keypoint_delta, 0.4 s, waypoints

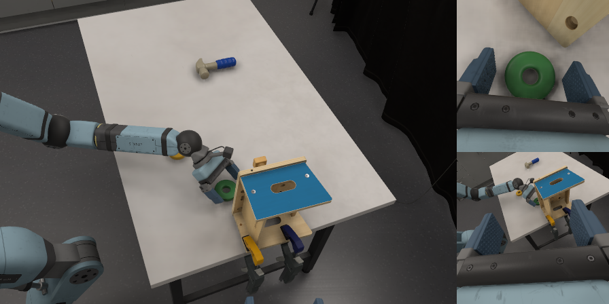R 108 626 194, -4 19 98, 100 10 2, 94. L 39 1019 671, 66 60 -45, -56 0 -83, 94. Camera 1049, 3 79 62, 100 -4 0

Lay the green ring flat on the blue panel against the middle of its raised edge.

R500500500 L501503498501500501501500501
